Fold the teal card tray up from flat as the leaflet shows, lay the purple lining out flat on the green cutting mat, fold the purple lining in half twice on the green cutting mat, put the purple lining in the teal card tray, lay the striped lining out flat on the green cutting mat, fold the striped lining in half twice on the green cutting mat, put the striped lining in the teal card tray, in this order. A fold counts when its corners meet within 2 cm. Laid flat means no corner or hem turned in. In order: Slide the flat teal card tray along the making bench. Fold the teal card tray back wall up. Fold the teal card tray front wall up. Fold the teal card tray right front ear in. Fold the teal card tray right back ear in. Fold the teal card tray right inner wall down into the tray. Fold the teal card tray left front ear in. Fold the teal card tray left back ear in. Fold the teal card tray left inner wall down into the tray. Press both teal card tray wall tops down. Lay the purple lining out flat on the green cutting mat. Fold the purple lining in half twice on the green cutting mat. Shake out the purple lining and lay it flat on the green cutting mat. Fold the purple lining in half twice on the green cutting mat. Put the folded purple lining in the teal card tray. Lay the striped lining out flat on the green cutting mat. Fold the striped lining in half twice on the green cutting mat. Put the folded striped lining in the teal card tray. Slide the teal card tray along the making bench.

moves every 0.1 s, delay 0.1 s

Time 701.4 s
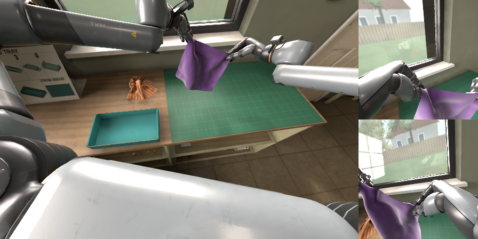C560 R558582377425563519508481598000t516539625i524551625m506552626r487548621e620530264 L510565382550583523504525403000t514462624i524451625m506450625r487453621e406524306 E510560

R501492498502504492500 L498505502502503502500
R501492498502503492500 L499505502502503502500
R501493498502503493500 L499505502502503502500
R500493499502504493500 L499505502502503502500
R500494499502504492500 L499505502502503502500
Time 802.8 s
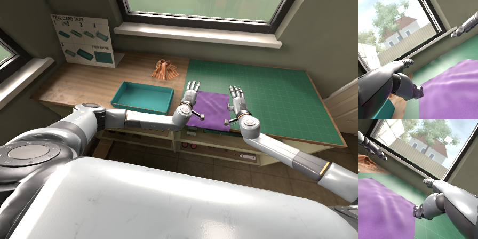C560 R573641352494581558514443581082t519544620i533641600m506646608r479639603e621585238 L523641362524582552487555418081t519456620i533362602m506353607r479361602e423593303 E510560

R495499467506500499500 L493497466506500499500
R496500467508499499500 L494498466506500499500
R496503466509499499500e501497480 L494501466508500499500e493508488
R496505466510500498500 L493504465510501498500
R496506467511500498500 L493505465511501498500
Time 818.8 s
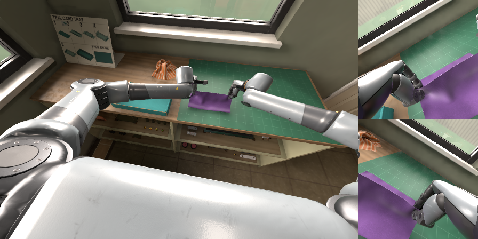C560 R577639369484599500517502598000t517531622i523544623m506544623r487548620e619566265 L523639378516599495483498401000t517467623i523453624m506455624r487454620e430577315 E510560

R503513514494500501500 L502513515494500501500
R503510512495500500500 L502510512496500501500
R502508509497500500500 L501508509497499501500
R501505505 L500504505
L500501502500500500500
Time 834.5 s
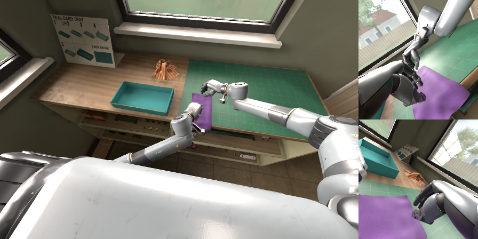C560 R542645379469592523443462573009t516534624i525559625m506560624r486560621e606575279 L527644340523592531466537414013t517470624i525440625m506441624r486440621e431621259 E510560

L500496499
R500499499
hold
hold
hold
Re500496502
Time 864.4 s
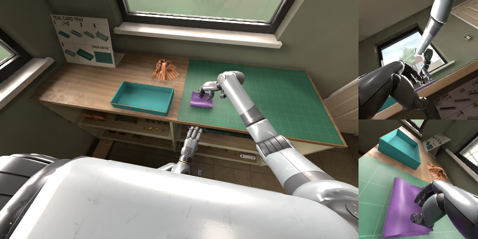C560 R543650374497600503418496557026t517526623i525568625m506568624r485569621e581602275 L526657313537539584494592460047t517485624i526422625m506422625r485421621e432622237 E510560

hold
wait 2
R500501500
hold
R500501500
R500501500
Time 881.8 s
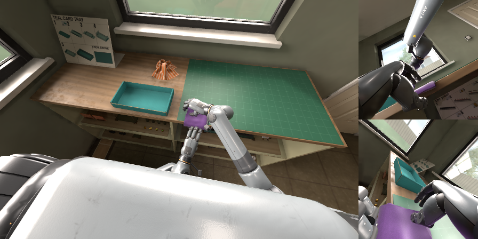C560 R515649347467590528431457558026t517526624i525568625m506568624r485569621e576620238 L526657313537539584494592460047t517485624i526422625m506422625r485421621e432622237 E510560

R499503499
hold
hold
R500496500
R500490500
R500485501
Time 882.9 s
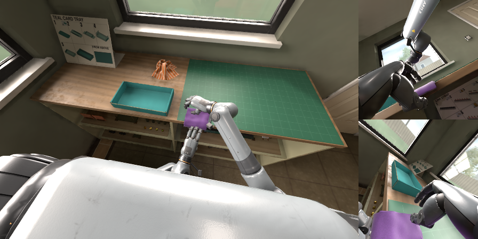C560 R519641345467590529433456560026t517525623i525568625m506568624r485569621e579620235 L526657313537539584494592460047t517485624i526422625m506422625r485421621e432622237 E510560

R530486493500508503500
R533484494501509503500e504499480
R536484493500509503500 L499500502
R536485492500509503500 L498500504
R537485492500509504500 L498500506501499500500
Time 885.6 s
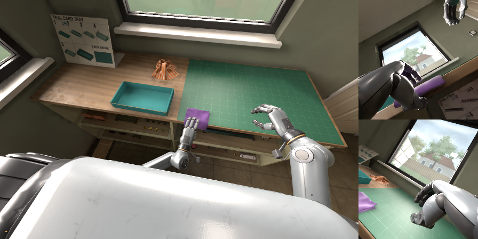C560 R586617318477577559493438578026t517525623i525568625m506568624r485569621e578609187 L524656329534537586494592462047t517485624i526422625m506422625r485421621e434623246 E510560

hold
hold
L501498502
L501496503
L500496503
L500496501
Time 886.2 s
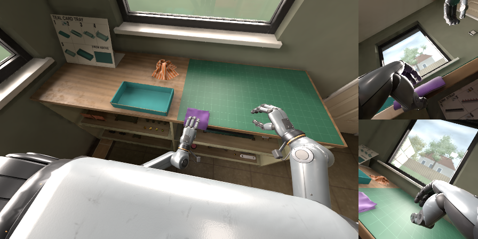C560 R586617318477577559493438578026t517525623i525568625m506568624r485569621e578609187 L524655329534537586494592462047t517485624i526422625m506422625r485421621e433622246 E510560

L500494500
L500493499e498499494
L499493498
L499493497
L500493498
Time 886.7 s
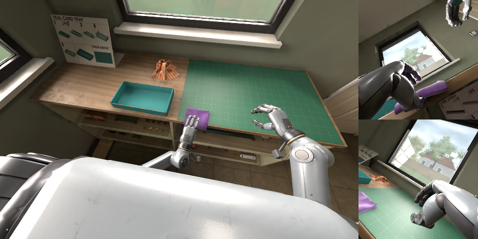C560 R586617318477577559493438578026t517525623i525568625m506568624r485569621e578609187 L524652329534537586494592462047t517485624i526422625m506422625r485421621e433622244 E510560

L500493499
L500494500
L500495501
L500496502
L500497503
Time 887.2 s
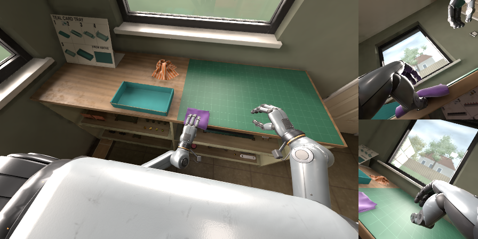C560 R586617318477577559493438578026t517525623i525568625m506568624r485569621e578609187 L524649329534537586494592462047t517485624i526422625m506422625r485421621e432622243 E510560

hold
hold
hold
Lt500494500i499506500m500505500r500505500
hold
L500500499i499506500m500505500r500505500
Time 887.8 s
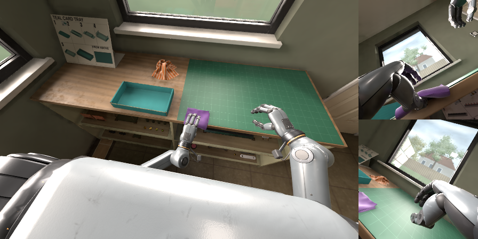C560 R586617318477577559493438578026t517525623i525568625m506568624r485569621e578609187 L524648329534537586494592462042t517483624i526424625m506424625r485424621e431622243 E510560

Lt500496500i499507500m500505500r500505500
Lt500496500i499506500m500505500r500505500
Lt500496500i499507500m500505500r500505500
Lt500496500i499507500m500505500r500506500
Lt500496500i499507500m500505500r500506500
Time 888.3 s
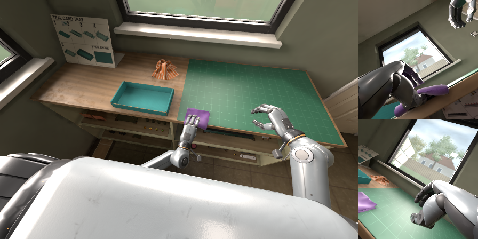C560 R586617318477577559493438578026t517525623i525568625m506568624r485569621e578609187 L524648329534537586494592462026t517476624i525435625m506432625r486432621e431622243 E510560

Lt500496500i499507499m500505500r501506500
Lt500495500i499507499m500506500r501506500
Lt500495500i499506500m500506500r501506500
Lt500495500i500505500m500506500r501506500
Lt500495500i499505500m500506500r501506500
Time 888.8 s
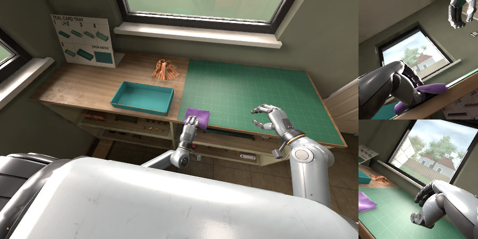C560 R586617318477577559493438578026t517525623i525568625m506568624r485569621e578609187 L524648329534537586494592462010t517469624i524445625m506441625r486442621e431622243 E510560

Lt500495500i499506500m500506500r501506500
Lt500495500i499506499m500506500r501506500
Lt500495500m500506500r501506499
Lt500494500m500506500r500505499
Lt500496499i500502499m500502499
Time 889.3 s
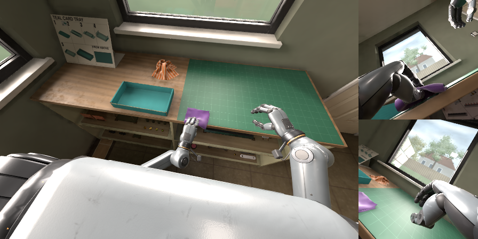C560 R586617318477577559493438578026t517525623i525568625m506568624r485569621e578609187 L524648329534537586494592462001t516466625i524450625m506448626r487450621e431622243 E510560

Lt501489497i499506498m500503498r500502500
Lt502484495i499509496m500505497
Lt502481494i499510496m500506497
hold
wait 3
L500499499e493499514
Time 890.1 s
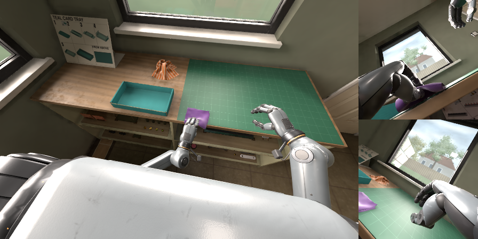C560 R586617318477577559493438578026t517525623i525568625m506568624r485569621e578609187 L524648329534537586494592462000t516465624i524449625m506450625r487452621e431622243 E510560

Le488497529
L500500501e488495536
Le491493538
Le493492538
Le496491538
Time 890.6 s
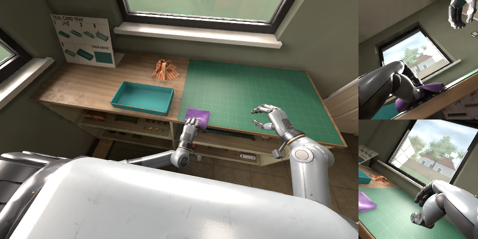C560 R586617318477577559493438578026t517525623i525568625m506568624r485569621e578609187 L524648329534537586494592462000t516465624i524449625m506450625r487452621e427620257 E510560

Le499489538
Le502487538
Le504486538
Le507485537
Le511484536
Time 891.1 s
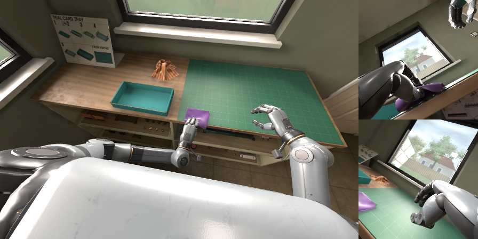C560 R586617318477577559493438578026t517525623i525568625m506568624r485569621e578609187 L524648329534537586494592462000t516465624i524449625m506450625r487452621e428612282 E510560

Le513483534
L500499500499500500500e513483529
L500496501497500501500
L501492502494500501500
L500488502492500501500
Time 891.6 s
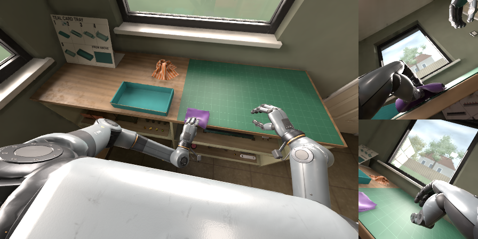C560 R586617318477577559493438578026t517525623i525568625m506568624r485569621e577609187 L524647329534540585493591460000t516465624i524449625m506450625r487452621e432606294 E510560

L500486503490500502500
L501485505488500502500e488489508
L501483506486499502500
L501483507486499502500
L500482508486498502500
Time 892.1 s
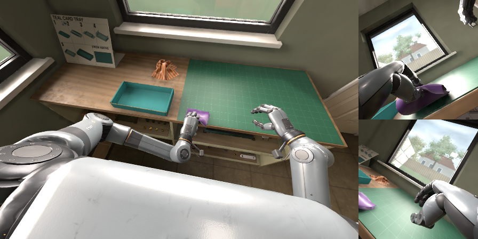C560 R586617318477577559493438578026t517525623i525568625m506568624r485569621e578609187 L524640331532559574491580440000t516465624i524449625m506450625r487452621e425601297 E510560

L500482509486497502500
L501482510486497502500e495491506
L500482511486497502500
L499482511486497502500
L498483511486497501500
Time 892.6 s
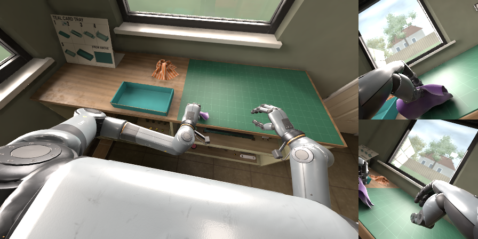C560 R586617318477577559493438578026t517525623i525568625m506568624r485569621e578609187 L524631336526578557492561421000t516465624i524449625m506450625r487452621e421596299 E510560

L497483511487496501500
L496484510489493500500e504495506
L494486510491490499500
L493487510493488499500
L492487509493488499500
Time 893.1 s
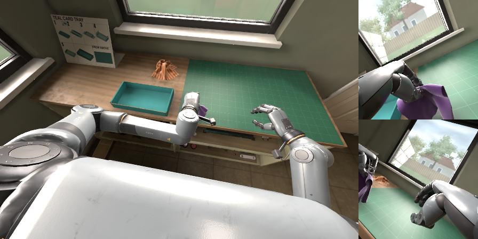C560 R586617318477577559493438578026t517525623i525568625m506568624r485569621e578609187 L521622342520589541505541409000t516465624i524449625m506450625r487452621e423594302 E510560

L491487509493487499500
L491488509493487499500
L491488510493487499500e510500504
Re497502501 L490488510492488499500
L490488510492488499500
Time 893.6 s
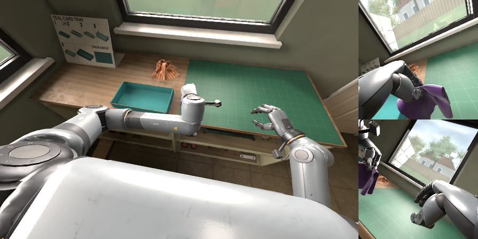C560 R586617318477577559493438578026t517525623i525568625m506568624r485569621e577609187 L516616347513594532528527408000t516465624i524449625m506450625r487452621e427595303 E510560

L489490510493487499500
L488491511494487499500
L487492511495487499500
L486494511497486498500
L487495510498487498500e499487511
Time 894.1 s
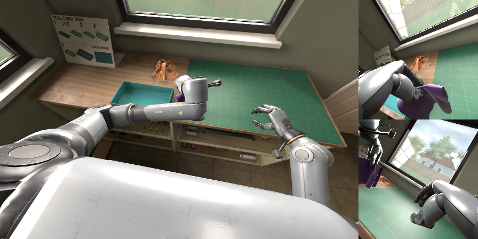C560 R586617318477577559493438578026t517525623i525568625m506568624r485569621e577609187 L510612352509597524548517414000t516465624i524449625m506450625r487452621e431596304 E510560

L486497509498487499500e486452530
L483497510498487499500e484449528
L481498511498486498500e489462517
L483499510498486498500e493468513
L482497511498486498500e494470511
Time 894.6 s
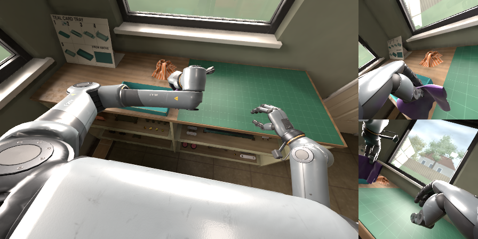C560 R586617318477577559493438578026t517525623i525568625m506568624r485569621e577609187 L502610357507597523569512428000t516465624i524449625m506450625r487452621e427579313 E510560

L482497511497486498500e495475507
L481498511497485498500e496480505
L480500510498485499500e496483503
L479502509498486499500e494489501
L478503510498487498500e492492499
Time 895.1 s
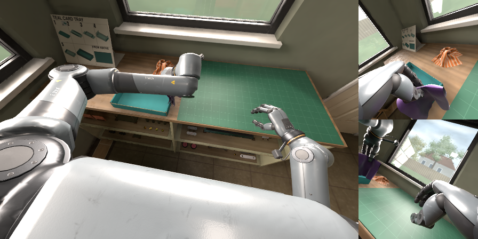C560 R586617318477577559493438578026t517525623i525568625m506568624r485569621e577609187 L492610363504598521586508449000t516465624i524449625m506450625r487452621e424567317 E510560

L476506510499488498500e490493498
L474507510499488498500
L473508509499488498500
L473509508499489499500
L475509507500489499500e490500495
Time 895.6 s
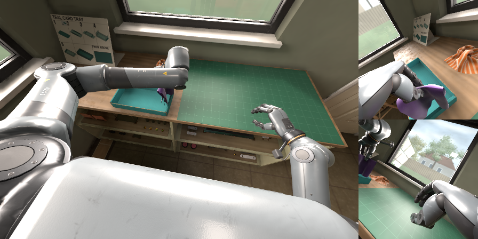C560 R586616318477577559493438578026t517525623i525568625m506568624r485569621e577609187 L478613368503598520595503470000t516465624i524449625m506450625r487452621e418564315 E510560

L478507506500491499500
L481507506500493499500
L484506506500495499500
L490503503
L496501501500499500500
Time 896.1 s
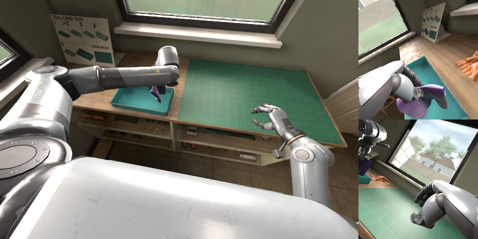C560 R586616318477577559493438578026t517525623i525568625m506568624r485569621e577609187 L467617371502598520599501484000t516465624i524449625m506450625r487452621e413564313 E510560

L500500500
hold
hold
hold
hold
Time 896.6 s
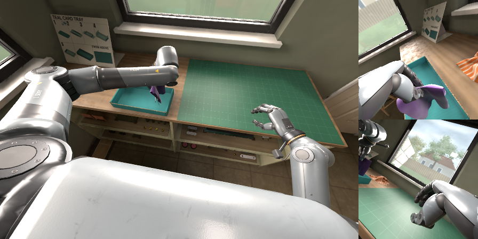C560 R586617318477577559493438578026t517525623i525568625m506568624r485569621e577609187 L467617371502598520599501484000t516465624i524449625m506450625r487452621e413564312 E510560

hold
hold
hold
hold
hold
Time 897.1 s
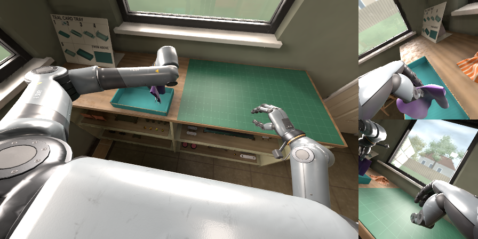C560 R586617318477577559493438578026t517525623i525568625m506568624r485569621e577609187 L467617371502598520599501484000t516465624i524449625m506450625r487452621e413564312 E510560

hold
hold
hold
hold
hold
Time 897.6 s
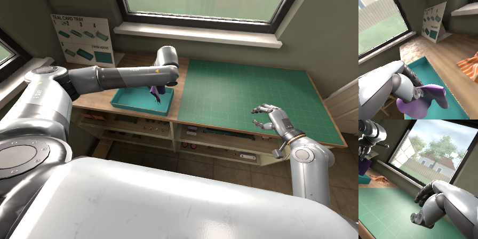C560 R586617318477577559493438578026t517525623i525568625m506568624r485569621e577609187 L467617371502598520599501484000t516465624i524449625m506450625r487452621e413564312 E510560

L498503500
L497507501499500499500
L495511502t502484495i499511496
L493513502500500498500
L491514501500500498500
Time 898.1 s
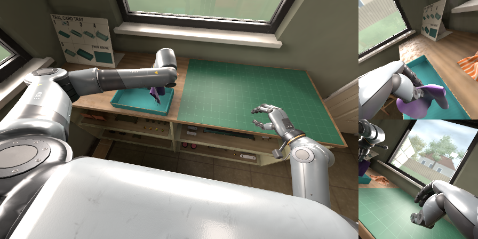C560 R586617318477577559493438578026t517525623i525568625m506568624r485569621e577609187 L466621372503598519599500484000t516465624i524449625m506450625r487452621e412565312 E510560

L490514501500500498500m500505498
L487514502500500498500
L484512502500500498500
L482511502500500498500e488496492
L482510503500500497500
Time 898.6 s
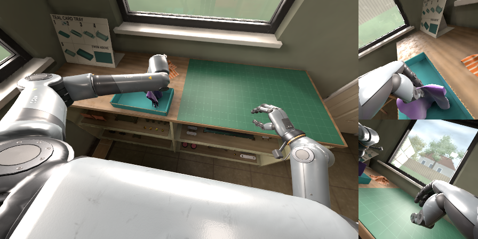C560 R586617318477577559493438578026t517525623i525568625m506568624r485569621e577609187 L459628373507598519599496484000t516465624i524449625m506450625r487452621e408567308 E510560

L482510503499500497500t502484495
L482509503499500497500
L481509503500500497500i499510496
L480509503500500498500
L481508503500500498500
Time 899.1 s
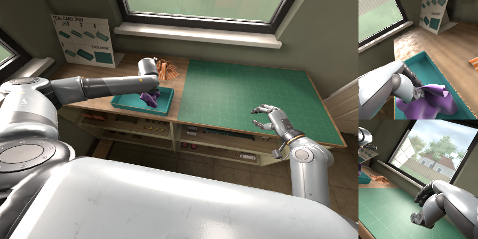C560 R586617318477577559493438578026t517525623i525568625m506568624r485569621e577609187 L448634375513598518598490484000t516466625i524450625m506450625r487452621e401566303 E510560

L481508504500500497500
L481508504500500497500
L481509503499500497500
L481508503499500497500
L481508502500500497500
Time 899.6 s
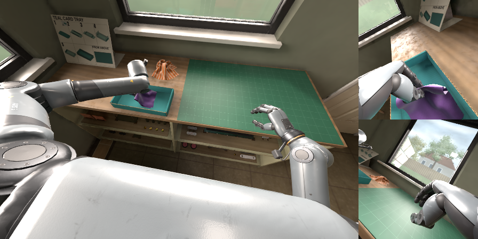C560 R586617318477577559493438578026t517525623i525568625m506568624r485569621e577609187 L439639376517597517598485484000t516466625i524450625m506450625r487452621e397565299 E510560

L484507502500500497500e493494494
L486506502500500497500
L488505502500500498500
L490504501
L495502501500500499500
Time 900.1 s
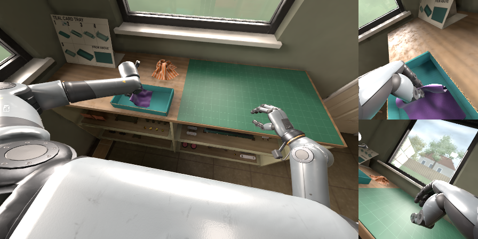C560 R586617318477577559493438578026t517525623i525568625m506568624r485569621e577609187 L431642378522596517597481484000t516466625i524450625m506450625r487452621e393563296 E510560

L499500500
hold
hold
hold
L498501501
L495503501499500499500
